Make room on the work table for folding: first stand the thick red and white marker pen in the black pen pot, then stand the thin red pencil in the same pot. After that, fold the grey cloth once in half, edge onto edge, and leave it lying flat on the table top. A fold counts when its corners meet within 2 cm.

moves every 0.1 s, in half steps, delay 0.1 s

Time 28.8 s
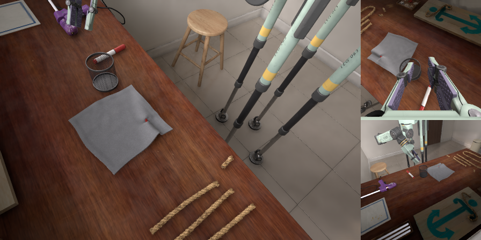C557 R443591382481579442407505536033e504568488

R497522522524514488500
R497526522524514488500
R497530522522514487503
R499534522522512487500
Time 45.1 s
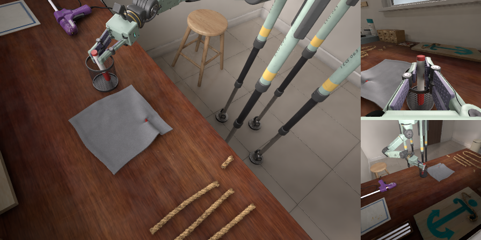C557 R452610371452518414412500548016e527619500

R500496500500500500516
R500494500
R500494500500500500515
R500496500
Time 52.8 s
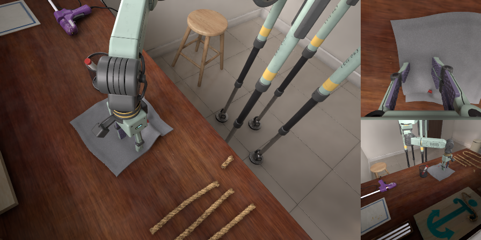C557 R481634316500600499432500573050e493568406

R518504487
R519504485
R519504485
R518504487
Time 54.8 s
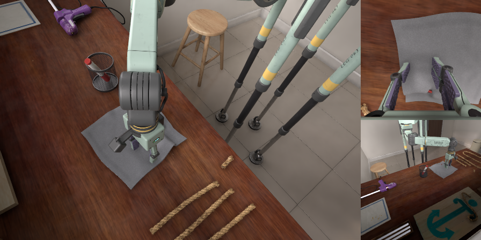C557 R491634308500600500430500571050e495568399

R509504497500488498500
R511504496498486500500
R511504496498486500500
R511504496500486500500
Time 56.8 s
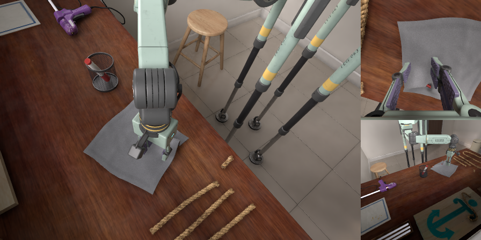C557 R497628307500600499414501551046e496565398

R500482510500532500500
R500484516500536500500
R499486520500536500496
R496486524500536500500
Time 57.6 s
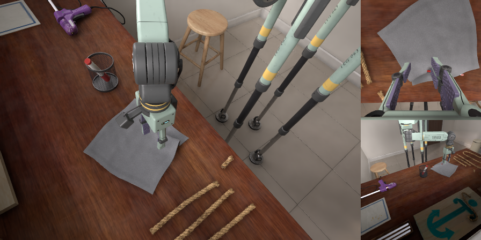C557 R497622316500600499451501587041e493559407

R497492532502534498507
R497496532500534498515
R497498534500536500496
R497496532500534500500
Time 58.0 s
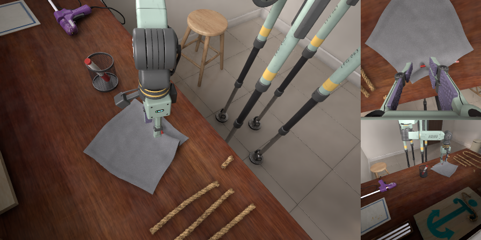C557 R496621324500600499476501597038e492557414

R495498532500534500496
R493500531500536500500
R496500528500534498500
R496500528500534498500
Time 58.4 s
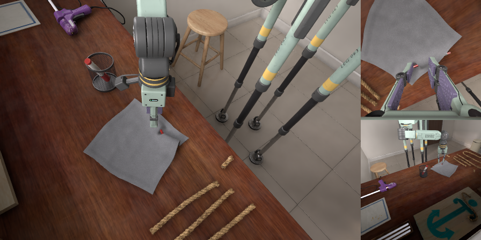C557 R495621330500600498503502600034e491555421

R494500527500534500495
R494500527502536500500
R494502525502536498496
R494504525500534498500
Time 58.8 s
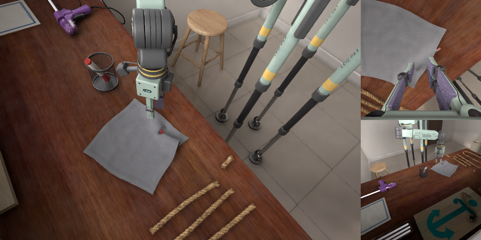C557 R494621336500600499529501596027e491552426

R490502527500534500497
R489502529500536500500
R489504529500536500500
R489506529500534500500e500500528
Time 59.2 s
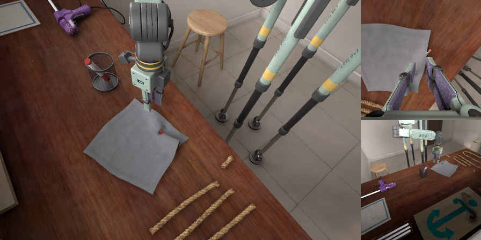C557 R492621342500600499553501585024e491550432

R489506529500534500495
R489506529500536498500
R487506528500536498496
R487508528500534500500
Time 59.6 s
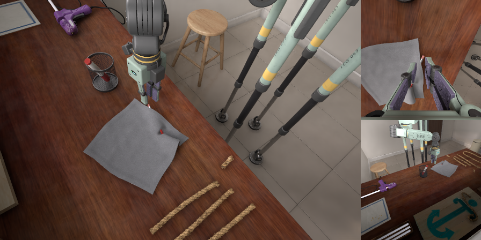C557 R489623348500600499574501567017e491550438

R487510528500534500500
R488510524500530500500
R488508522502528500497
R491506517502520500500
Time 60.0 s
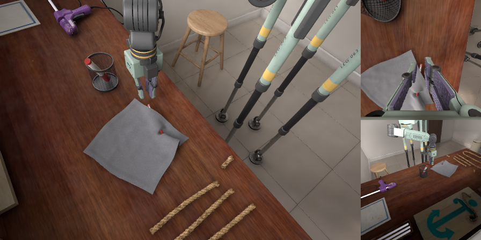C557 R486625354499600499588501548014e492549443

R496504512500514500500
R497502506
hold
hold
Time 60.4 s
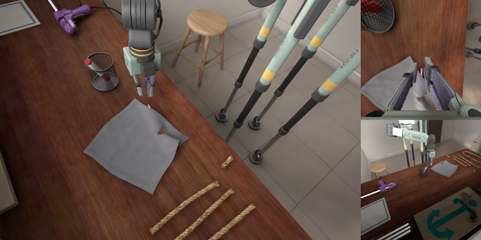C557 R486625355499600499591501542014e492548445

hold
R502504500
R502508500
R502512502
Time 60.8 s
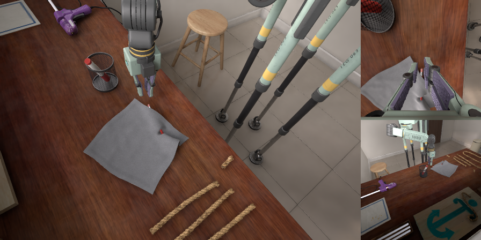C557 R486626355499600499591501542014e492549445

R502516502
R502520500
R504522501500500498504
R504520501
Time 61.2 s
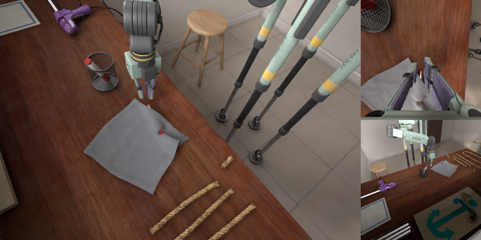C557 R486630356500600499591500542014e491551444

R502516500
R502512500502500500497
R502510502
hold
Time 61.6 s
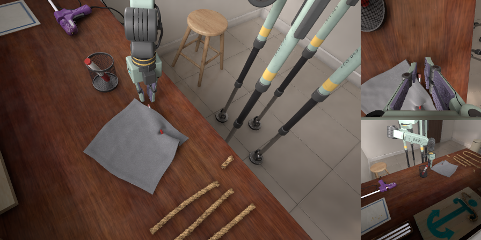C557 R487633356500600500591500542015e491552444

hold
hold
hold
hold
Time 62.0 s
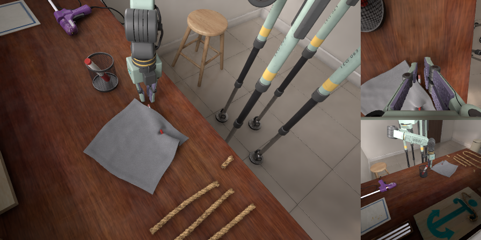C557 R487633356500600500591500542015e491552444

hold
R498502498
hold
R498502500
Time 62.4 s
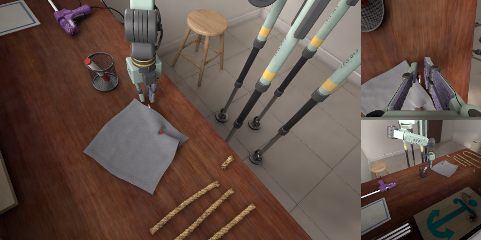C557 R487634356500600500591500542015e491552443

R498502500
hold
hold
R500502500
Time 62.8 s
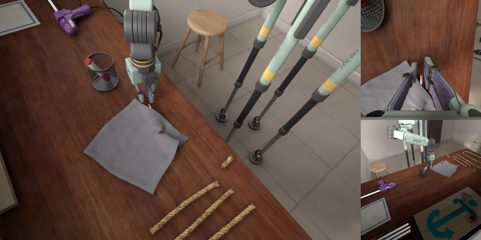C557 R486634356500600500591500542015e491552443

R500502498
R503502496
R503502494
R503502492
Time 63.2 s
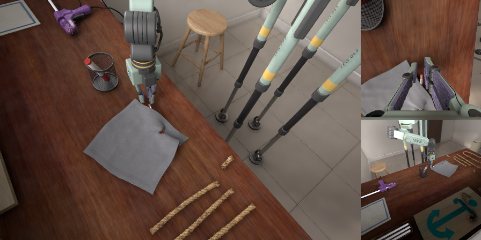C557 R487634355500600500591500542015e491552443

R504502488
R506502489
R506502487
R506502487
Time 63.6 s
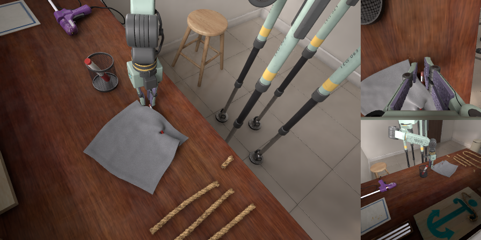C557 R488635352500600500591500542015e490553440

R506502487
R506502487
R506500487
R506500487
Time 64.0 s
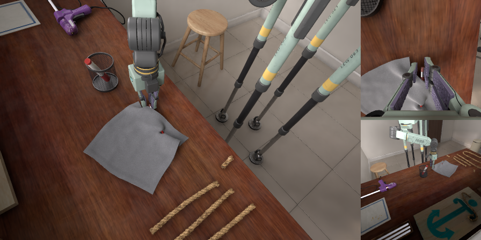C557 R489635350500600500591500542015e490553437

R506502489
R506502489
R506502487
R506502489
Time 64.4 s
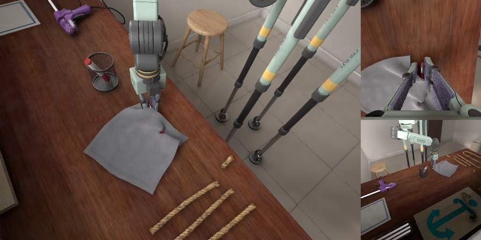C557 R490635347500600500591500542015e490553435

R505502491
R504502490
hold
hold
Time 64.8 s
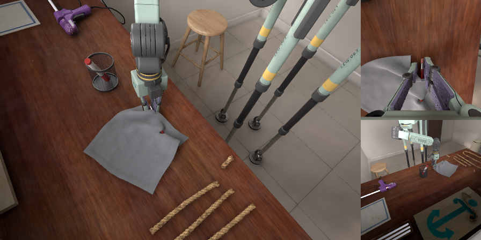C557 R491635345500600500591500542015e490553433

hold
hold
R502500500500500500495
hold
R502500500
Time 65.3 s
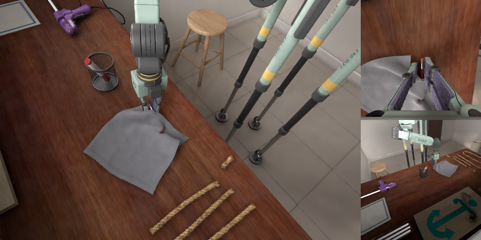C557 R491635345500600500591500542011e490553433

R502500500500500500495
R502500500500500500495
hold
hold
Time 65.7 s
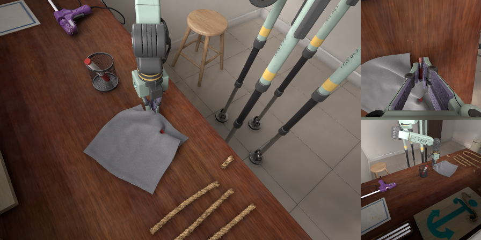C557 R492635345500600500591500542007e490553433

hold
hold
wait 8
R497498504
R497496506
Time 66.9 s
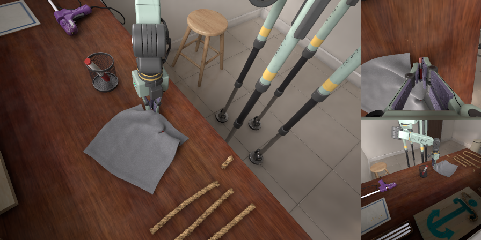C557 R492635346500600500591500542007e490553434

R494498511
R494500515
R491500521
R490498523
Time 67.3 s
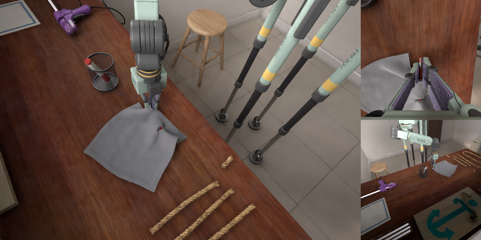C557 R490634349500600500591500542007e490552437

R488498524
R488500524
R491500521
R491500519
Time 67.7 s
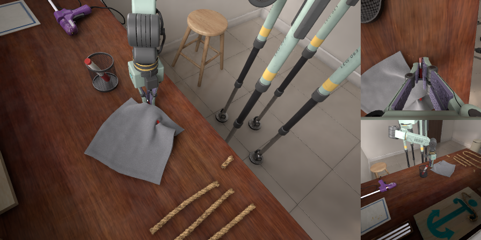C557 R488634354500600500591500542007e491552442

R494500513
R497500508
hold
hold
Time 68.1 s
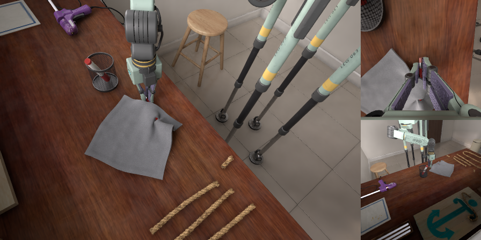C557 R487634356500600500591500542007e491552443

R500502500
R500502500500500500507
R500502500
hold
hold
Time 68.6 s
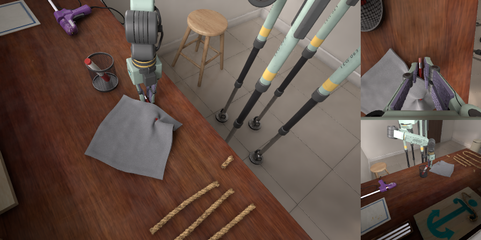C557 R487634356500600500591500542014e491552443

hold
R500498500
R500494500
R497490504500500500505
R495486507
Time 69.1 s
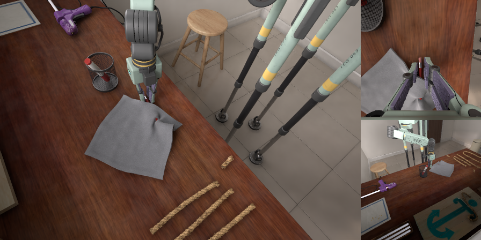C557 R487633356500600500591500542015e491551444

R494478511
R494472513500498500500
R497474508500490500500
R500480500500480500500
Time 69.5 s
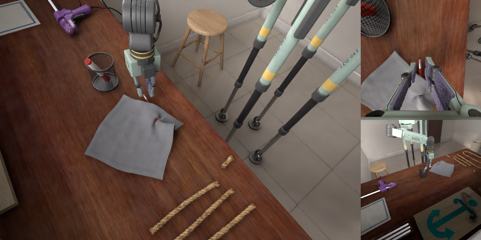C557 R486628358500600500589500545019e492549447

R503486492500472500500
R504488488500466500506
R507490483500464500500
R509490479500464500509
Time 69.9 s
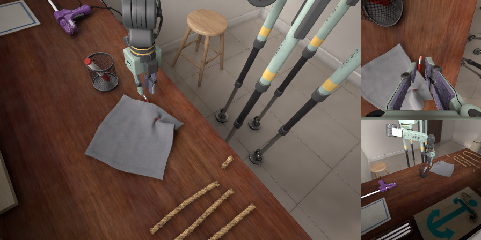C557 R487625356500600500576500565024e492549445

R510492477500466500500
R510492475500466500503
R512494474500464500500
R512494476500464500503
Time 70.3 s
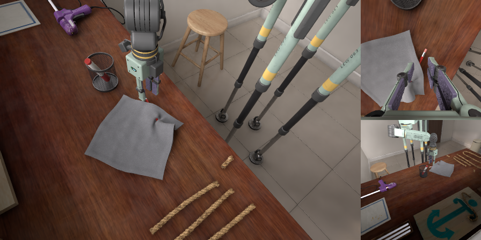C557 R489623351500600500556500583031e491550440

R512496478500464500500
R509498479500466500503
R507498479498466500500
R507500483498466500503
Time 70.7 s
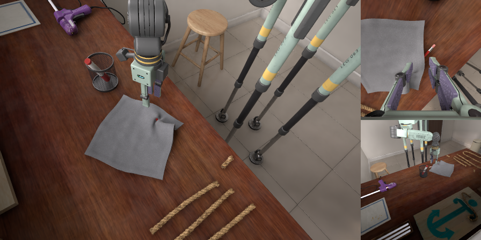C557 R491623346500600500532500595037e491552436

R508502485500466500500
R506502485500466500500
R507502483500466500500
R507502483500464500505
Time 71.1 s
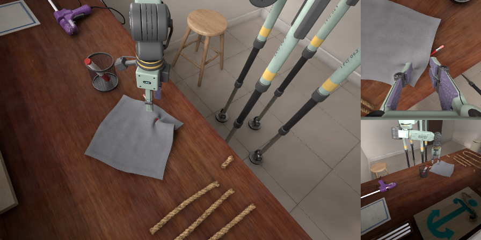C557 R493623343501600500506500600040e490554432

R506502485500464500500
R506504487500466500504
R506504485500466500500
R506506485500466500500
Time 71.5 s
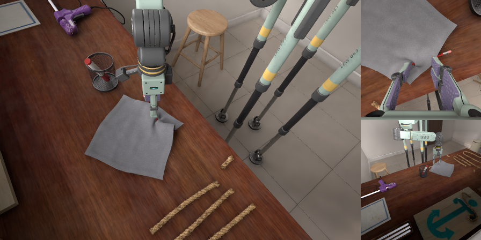C557 R494624339501600500479500598047e490556429

R506506487500468500500
R505506491498472500503
R503506492498480500500
R503504494500488500500
